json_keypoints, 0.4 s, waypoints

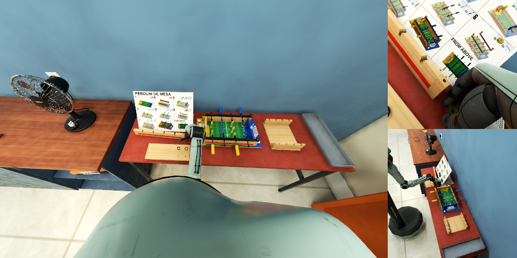R 583 -200 27, 0 -1 -100, 99 -16 0, 16, tips 20 39 148, 31 72 149, 8 76 150, -14 52 67. Base. Head -23 54. Camera 98 -28 831, 55 -23 -80, -38 -92 0
{"arm": {"points": [582.7, -199.7, 146.7, 565.0, -197.6, 26.7, 600.3, -203.4, 26.7], "thumb": [20.0, 39.1, 148.4], "index": [30.9, 71.9, 149.1], "middle": [8.3, 76.2, 149.9], "ring": [-14.1, 51.9, 67.3]}, "base": [0.0, 0.0, 0.000], "head": [-0.394, 0.935]}

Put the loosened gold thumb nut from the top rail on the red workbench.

{"arm": {"points": [582.2, -200.7, 136.8, 565.4, -198.8, 16.8, 599.8, -204.4, 16.9], "thumb": [20.2, 38.0, 148.4], "index": [30.9, 72.9, 149.1], "middle": [8.1, 77.1, 149.8], "ring": [-14.1, 52.0, 67.3]}}
